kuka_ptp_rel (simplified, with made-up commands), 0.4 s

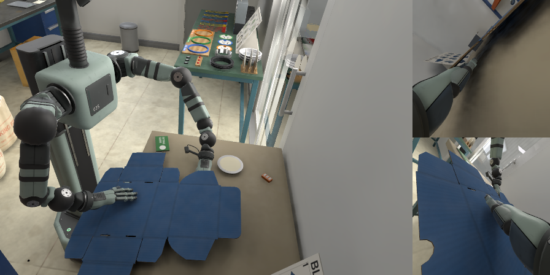R joints 126 33 -40 125 -68 -8 -101, 356 -282 807, 16 22 -96, 57 77 27, 24, tips 47 87 63, 22 120 81, 4 127 88, -14 119 85. L joints 96 6 28 63 -30 -17 -65, 593 -55 788, 11 -36 -93, -28 88 -37, 25, tips 46 -87 63, 22 -120 81, 4 -129 86, -14 -122 82. Torso joints 655. Base. Camera 809 -748 1628, -23 75 -62, 93 36 9

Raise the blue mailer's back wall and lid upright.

R: PTP_REL {A1 -5.76, A2 2.92, A3 4.71, A4 -3.79, A5 0.77, A6 1.59, A7 -1.02}
R: GRIP(23.9)
R: SET_middle({middle_x 0.0, middle_y -0.4, middle_z 1.4})
L: PTP_REL {A1 -0.23, A2 -0.08, A3 0.07, A4 -0.45, A5 0.02, A6 -0.25, A7 0.10}
L: GRIP(24.5)
